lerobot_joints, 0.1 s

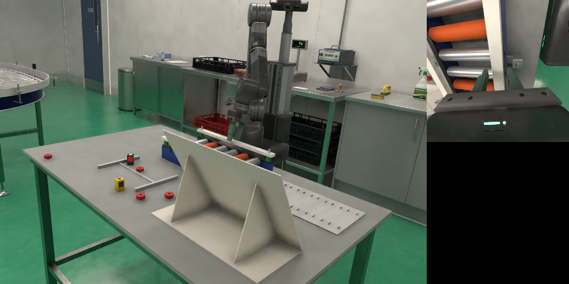R joints -48 5 136 -21 32 155, 291 101 106, 24 -1 -97, -97 0 -24, 42. Torso joints 456. Base. Camera 1420 1067 569, -69 -66 -31, -71 71 6
{"j1.pos": -47.6, "j2.pos": 5.0, "j3.pos": 135.7, "j4.pos": -20.6, "j5.pos": 31.8, "j6.pos": 154.8, "grip.pos": 38, "t1.pos": 455.5, "forward.pos": 0.0, "left.pos": 0.0, "turn_left.pos": 0.0}

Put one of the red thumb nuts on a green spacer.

{"j1.pos": -46.1, "j2.pos": 2.1, "j3.pos": 132.0, "j4.pos": -16.3, "j5.pos": 37.9, "j6.pos": 148.7, "grip.pos": 38, "t1.pos": 455.6, "forward.pos": -0.1, "left.pos": 0.0, "turn_left.pos": 0.0}
